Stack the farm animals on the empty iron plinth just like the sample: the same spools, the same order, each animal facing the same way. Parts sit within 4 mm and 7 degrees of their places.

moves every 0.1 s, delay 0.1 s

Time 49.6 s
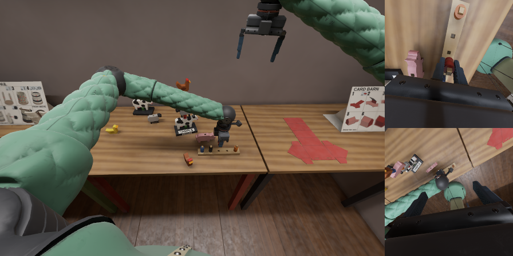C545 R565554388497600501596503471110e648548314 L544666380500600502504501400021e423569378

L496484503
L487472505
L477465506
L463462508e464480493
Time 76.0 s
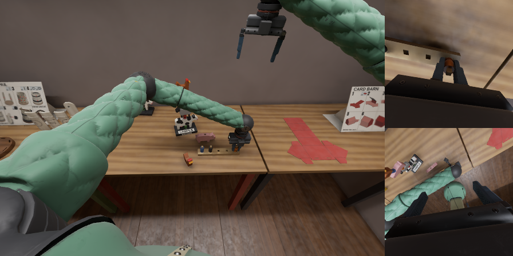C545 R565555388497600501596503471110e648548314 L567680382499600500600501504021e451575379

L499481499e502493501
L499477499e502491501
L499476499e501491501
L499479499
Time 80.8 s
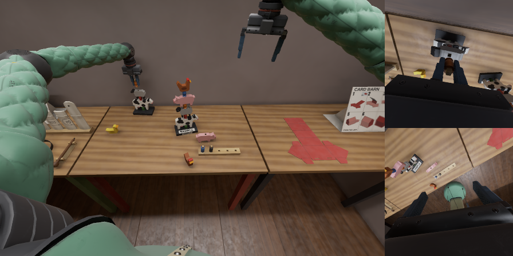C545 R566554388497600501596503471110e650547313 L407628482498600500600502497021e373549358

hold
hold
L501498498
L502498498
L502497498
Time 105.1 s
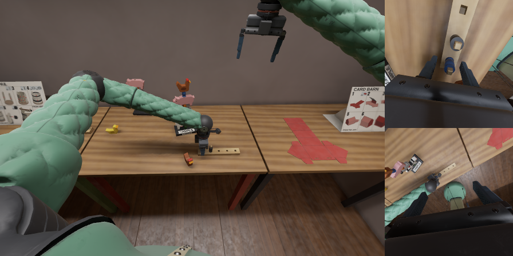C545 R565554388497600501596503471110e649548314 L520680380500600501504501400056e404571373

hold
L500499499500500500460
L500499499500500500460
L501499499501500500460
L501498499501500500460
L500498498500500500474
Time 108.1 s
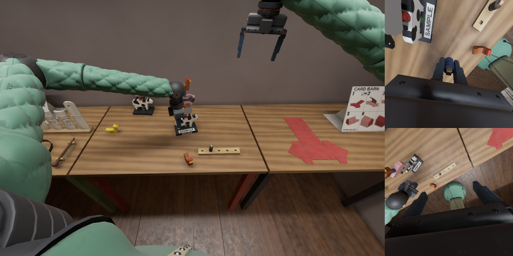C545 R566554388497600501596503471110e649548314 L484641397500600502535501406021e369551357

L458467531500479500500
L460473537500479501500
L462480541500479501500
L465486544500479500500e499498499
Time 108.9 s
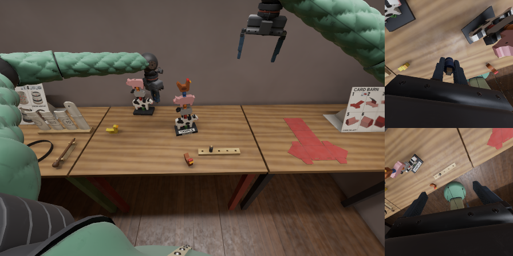C545 R566555388497600501596503471110e650548313 L450625433499600500583501445021e357546346

L467483543501480500500e513498511
L465481542501479501500e515496512
L465479541501480501500
L465478540501481501500
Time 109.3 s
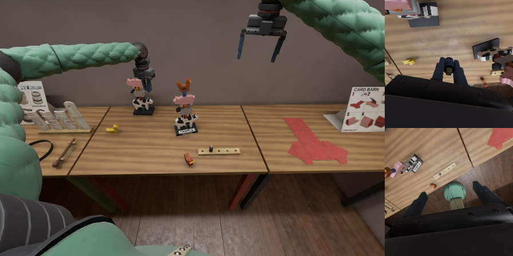C545 R566554388497600501596503471110e650548313 L434618452499600500596501473021e359544348

L463479541500483500500
L462479540501487500500e524497519
L464480538501492501500
L470483532
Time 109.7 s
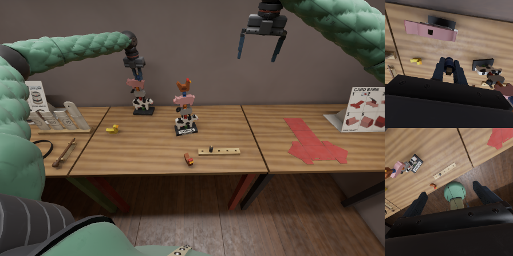C545 R566554388497600501596503471110e650548313 L418610470499600500600501496021e364542351

L477491524
L484495516501500501500
L491498509
L497500503
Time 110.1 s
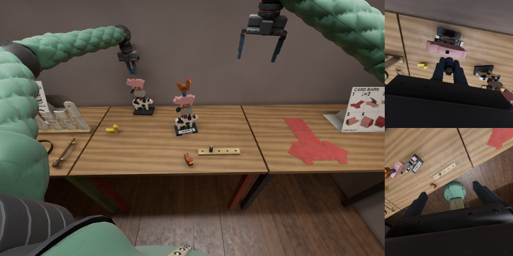C545 R566554388497600501596503471110e650548313 L408607480499600500600501497021e370542355

L499501501
hold
hold
hold
L500499498
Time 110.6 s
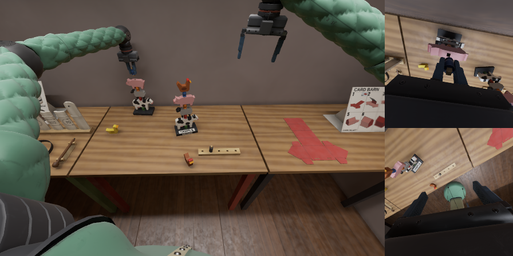C545 R566554388497600501596503471110e650548313 L407608482499600501600501497021e371543356

hold
hold
L501497498
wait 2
L501501498
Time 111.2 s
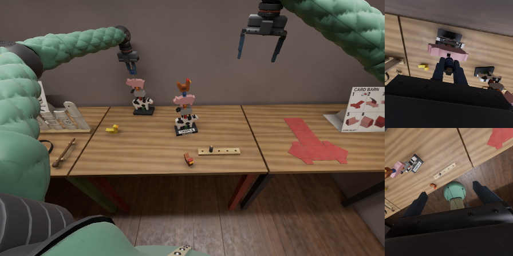C545 R566554388497600501596503471110e650548313 L407608481499600501600501497021e371543356

L501505498
L500507498
L500506498
L501504498e514505510
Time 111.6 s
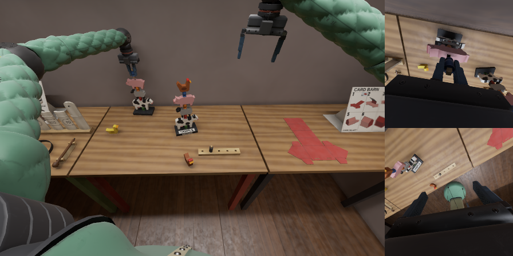C545 R566554388497600501596503471110e650548313 L407611481498600500600502497021e371544356

L501502499e515504510
L501500499e515503510
L500501498e514506510
L501500498
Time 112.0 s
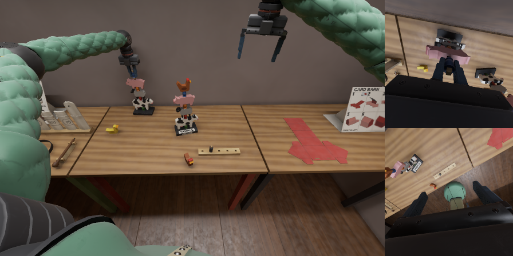C545 R566554388497600501596503471110e650548313 L407613482499600501600501497021e371544357

L500501498
L500500498
L500501498
L501502498
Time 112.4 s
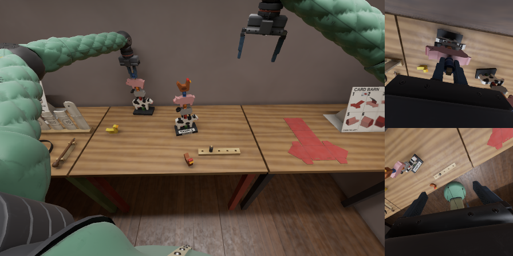C545 R566554388497600501596503471110e650548313 L407614481499600501600501497021e371544357

L501502498
L501502498
L501502498
L501502498
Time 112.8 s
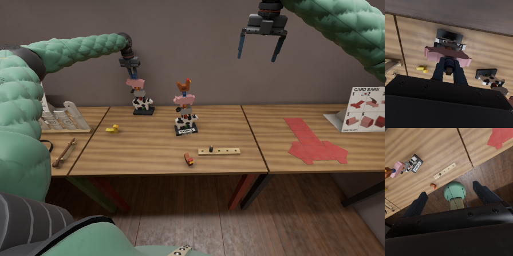C545 R566554388497600501596503471110e650548313 L407616481499600501600501497021e371545357

L501501498
hold
hold
L501499498500500500535
hold
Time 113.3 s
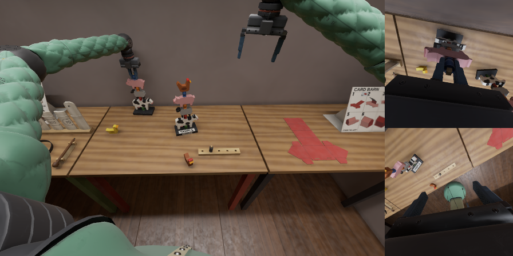C545 R566554388497600501596503471110e650548313 L407617482499600501600501497021e371546357

hold
hold
hold
L500497498
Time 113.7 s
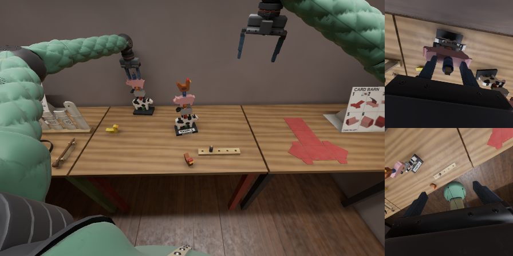C545 R566554388497600501596503471110e650548313 L407617481499600501600501497056e371546357

L500496498
L500491498
L500484499
L501475499
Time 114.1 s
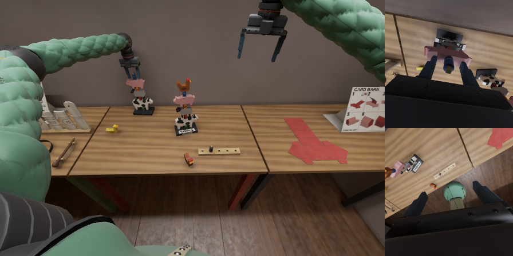C545 R566554388497600501596503471110e650548313 L407615481499600501600501497056e371545357

L502468496e512490507
L507468487e505490503
L512475476e497494498
L520484463500499500500e488498491
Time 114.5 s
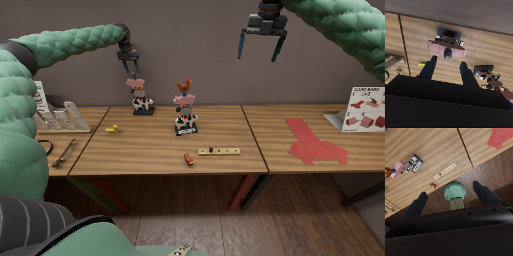C545 R566554388497600501596503471110e650548313 L409604478499600501600501497056e369541355

L527491454500498500500e485500489
L531501449499496500500e486503489
L533508449499493499500e487505489
L534514450499492499500e491506493
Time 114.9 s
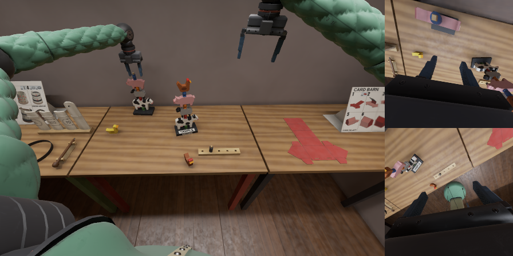C545 R566554388497600501596503471110e650548313 L420602459498600501600502502056e359539347

L535518451499491500500e495506496
L536523452499491500500
L535526454499491499500
L534528456499491499500
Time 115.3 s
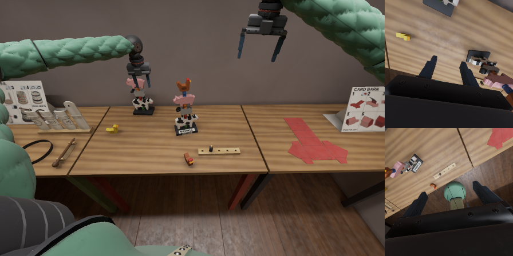C545 R566554388497600501596503471110e650548313 L435611439498600501599502515056e352541341

L533529457500492500500e505508506
L532530458500492500500e506507507
L532530459499491499500e508508509
L534532458499491499500e513509513
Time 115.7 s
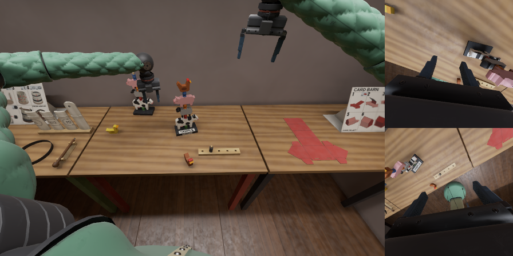C545 R566554388497600501596503471110e650548313 L448625421498600500596502528056e351545341

L536531460500492500500
L538532459500491500500
L538531460500491500500
L536530460500492500500
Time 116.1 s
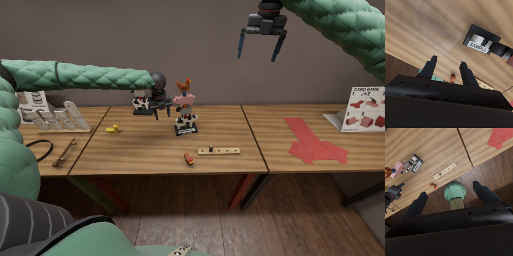C545 R566554388497600501596503471110e650548314 L463639404498600500591502540056e355548345

L535530458500493500500e525513521
L536530456500495499500e527512522
L537527456500497499500e529513522
L537524456e531517522
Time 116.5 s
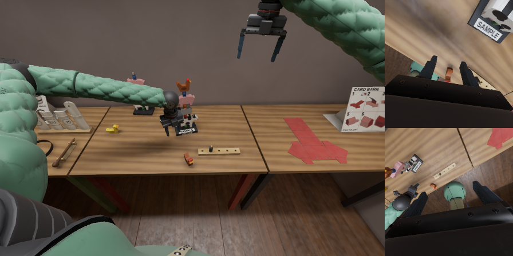C545 R566554388497600501596503471110e649548314 L479653386498600500587501549056e364553352

L534521459e531516521
L530519462e530515519
L524516469e525515515
L517511477e519512511
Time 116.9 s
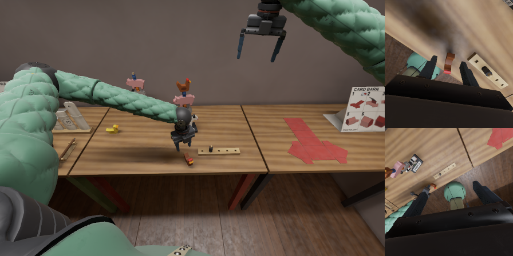C545 R566554388497600501596503471110e649548314 L492662370498600500587501549056e375559360

L511507485e515508508
L507505491
L505503495
L502502497
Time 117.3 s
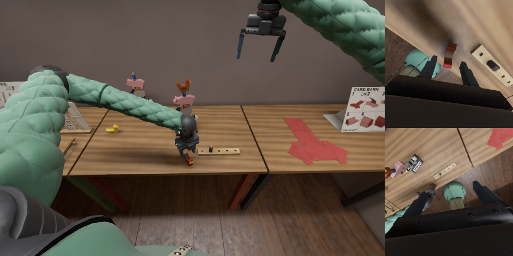C544 R565554388497600501596503471110e649548314 L496666364499600500587501549056e381562364

hold
hold
hold
L501505499
L502513498
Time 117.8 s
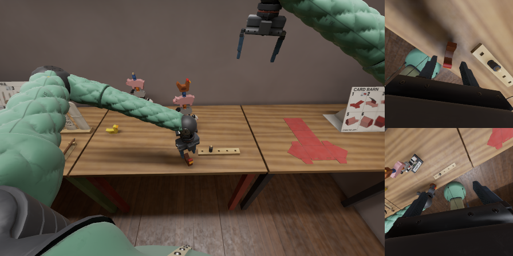C545 R565554388497600501596503471110e649548314 L497667364499600500587501549056e381563364

L502522498
L501526499
L501526499e510514504
L501522499e511512504
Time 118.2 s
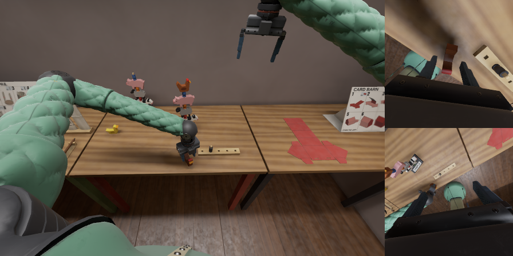C544 R566554388497600501596503471110e649548314 L497675364499600500587501549056e383568364

L501516499e508510503
L500511499e506508502
L500506498
L500503498
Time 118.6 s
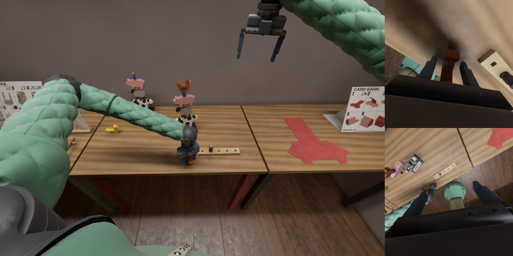C545 R565554388497600501596503471110e649548314 L497683364499600500587501549056e385572365

hold
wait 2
L501499499500500500460
L500499499500500500460
L500498498500500500460
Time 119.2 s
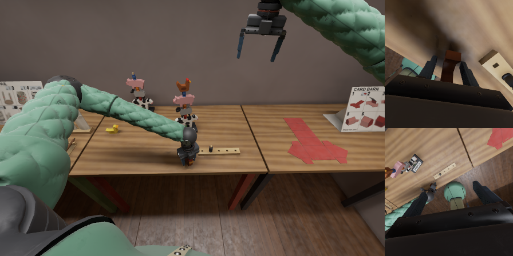C545 R565554388497600501596503471110e649548314 L497684364499600500587501549056e386572365

L500498498500500500460
L501499499500500500474
L501499499
L501495499
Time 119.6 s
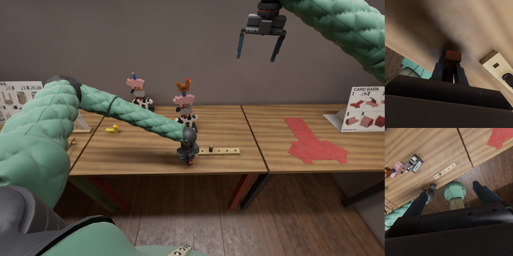C545 R565554388497600501596503471110e649548314 L497684364499600499587501549024e385572365

L500490499
L500483499
L500476499
L500475500e500488501
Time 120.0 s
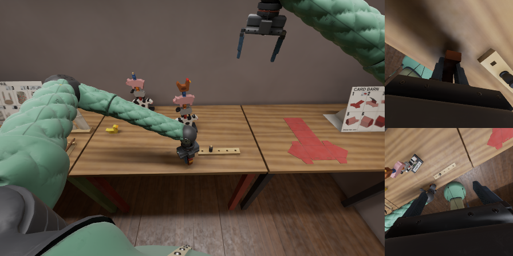C545 R565554388497600501596503471110e649548314 L497681364499600499587501549024e384571365

L501480499
L501487498
L501494499
hold
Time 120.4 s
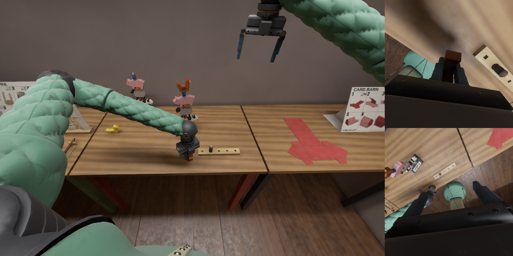C544 R566555388497600501596503471110e649548314 L497673364499600499587501549024e383567365

hold
hold
L496495503
L490491509
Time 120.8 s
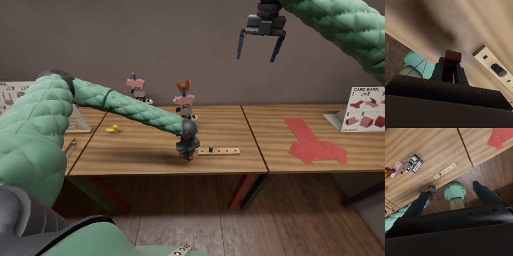C545 R565555388497600501596503471110e649548314 L497673364499600499587501549024e383566364

L481485518500498500500
L473479527500495501500e477487488
L466472534500490500500e473482484
L463468537500486500500e473484482
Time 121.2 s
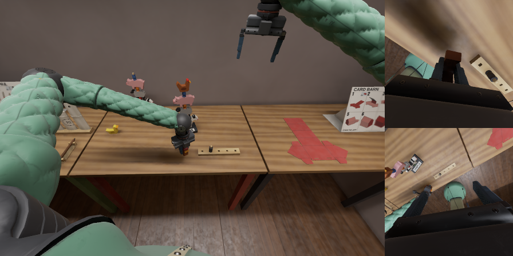C545 R565554388497600501596503471110e649548314 L489667372499600499585501552024e374562360

L461466539500484500500e472487480
L462466539500483501500e475487482
L463466537501482501500e481488484
L464464538501482501500e484491486
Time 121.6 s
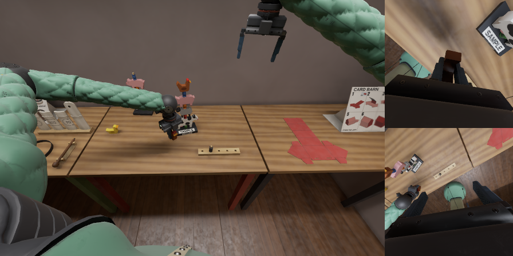C544 R566554388497600501596503471110e649548314 L473654388499600499571501570024e361555350

L464466540500482500500e487491488
L465470541500482500500e493492493
L466470543500482501500e497494497
L466470545500482501500e499494499
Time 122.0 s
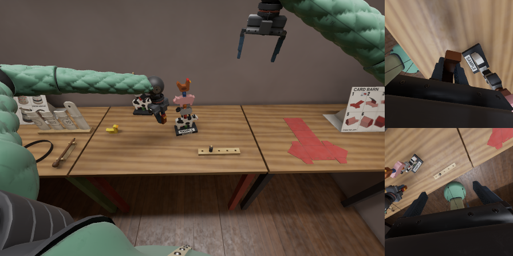C544 R566554388497600501596503471110e650548314 L457640406500600499550501587024e353550343

L468472547501482500500e506494505
L469472549501482501500e509493508
L470470549501482501500
L468468550500483500500
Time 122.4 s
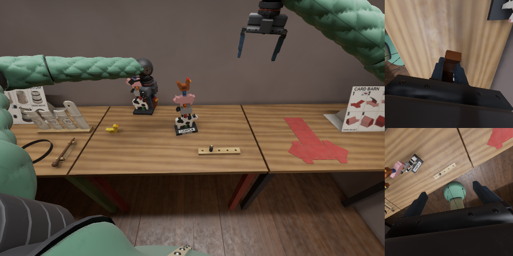C545 R566553388497600501596503471110e650547314 L442627426500600498525502597024e352546341

L469469546500487500500
L469469544501491501500e517492515
L469469543501495501500e519491516
L469468543e523494520
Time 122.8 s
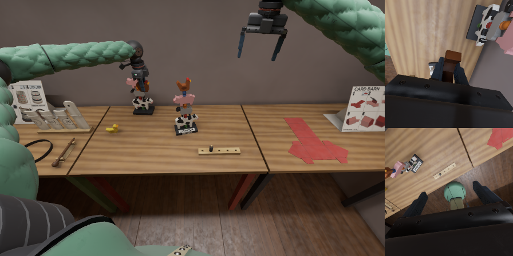C545 R566554388497600501596503471110e650547313 L428615447500600498504502600024e355543344

L467468543e526495522
L466470540501500501500e527494522
L471475533e526496520
L478481525e525498519
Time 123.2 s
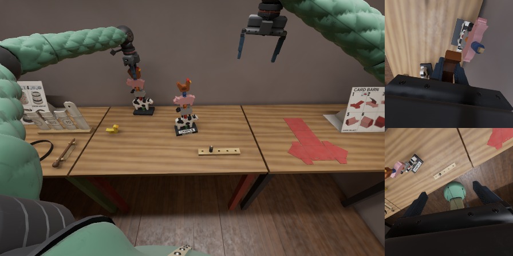C545 R566554388497600501596503471110e650548313 L414603465500600498502502600024e362540349

L486489516
L492495509
L496499504
L498500502
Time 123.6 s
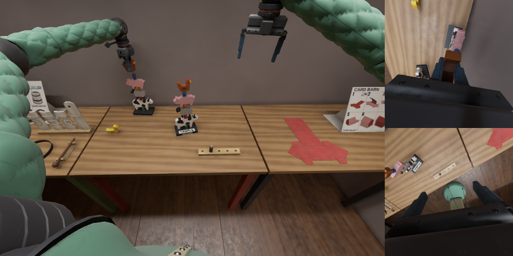C545 R566554388497600501596503471110e650548313 L406599474500600498502502600024e366539352

L500500500
L501499499
hold
hold
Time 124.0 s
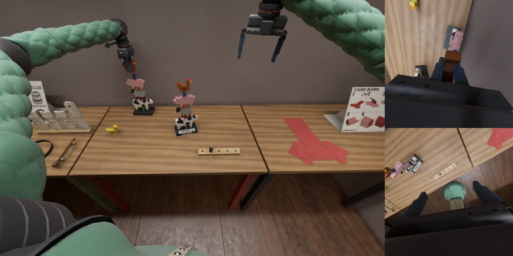C545 R566554388497600501596503471110e650548313 L405599475500600498502502600024e367539353

hold
hold
L501497498
hold
L501497498
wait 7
L501499502
L501500507
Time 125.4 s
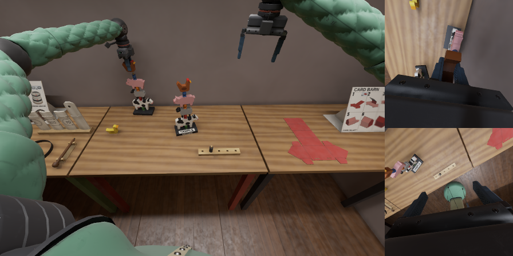C545 R566554388497600501596503471110e650548313 L406599475500600498502502600024e367539353

L502501509
L502501508
L502501504
L500501501
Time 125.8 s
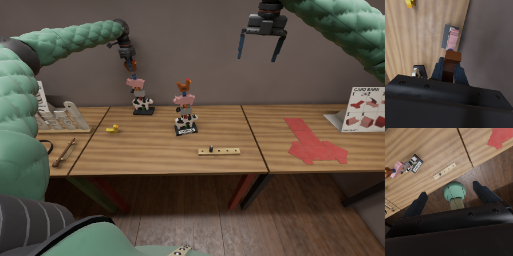C545 R566554388497600501596503471110e650548313 L406601479500600498502502600024e371540356

L500502499
L500502498
L500501498
L500501498
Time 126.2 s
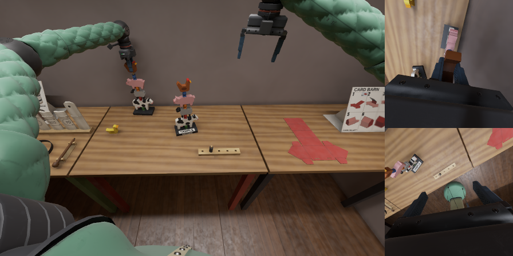C545 R566554388497600501596503471110e650548313 L406602480500600498502502600024e371541356

L501501498
L501500498
L501500498
L501501498
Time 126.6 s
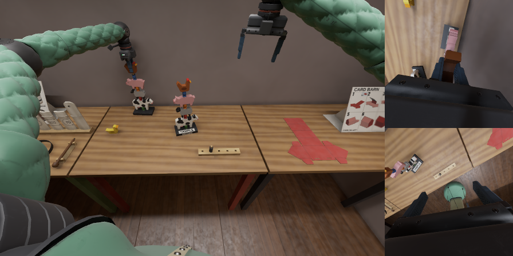C545 R566554388497600501596503471110e650548313 L406604480500600498502502600024e371541356

L501502498
L500502498
L501502498
L501502498
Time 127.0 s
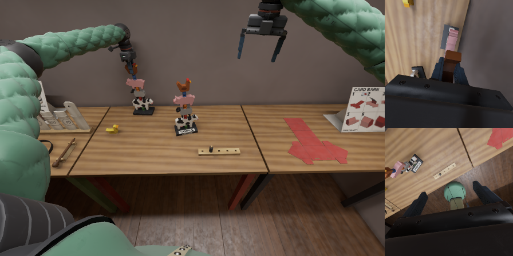C545 R566554388497600501596503471110e650548313 L406605480500600498502502600024e371542357

L501502498
hold
L501499498
hold
hold
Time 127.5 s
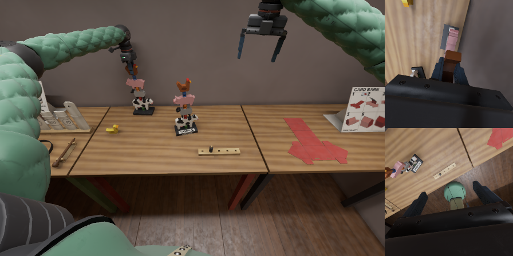C545 R566554388497600501596503471110e650548313 L406607480500600499502501600024e371543357

L501499498500500500540
L501499498500500500540
L500499498500500500540
L500498498500500500538
hold
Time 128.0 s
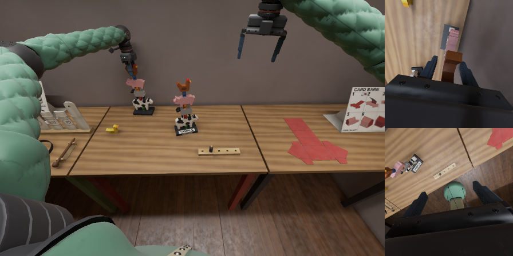C545 R566554388497600501596503471110e650548313 L406607479500600498502502600063e371543357

hold
hold
hold
L501495499
L501490499
